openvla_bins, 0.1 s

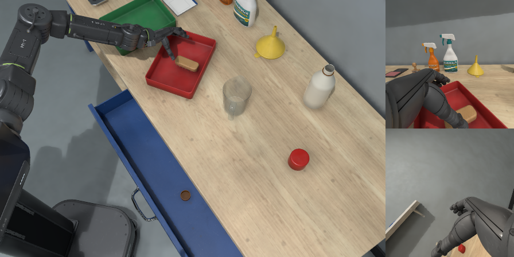R -61 303 760, 37 -88 28, 92 33 -19, 81, tips 13 -10 103, 18 89 104, 3 89 105, -11 90 102, -24 88 86. L -47 -297 1397, 63 50 59, -48 85 -20, 81, tips 12 11 103, 17 -86 105, 3 -89 106, -11 -90 102, -23 -85 87. Camera 2159, -3 -43 -90

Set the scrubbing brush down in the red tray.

128 128 128 128 128 128 255 128 128 128 128 128 128 128 128 128 128 128 128 128 128 128 126 126 125 128 128 128 253 128 128 128 128 128 128 128 128 128 128 128 128 128 128 128
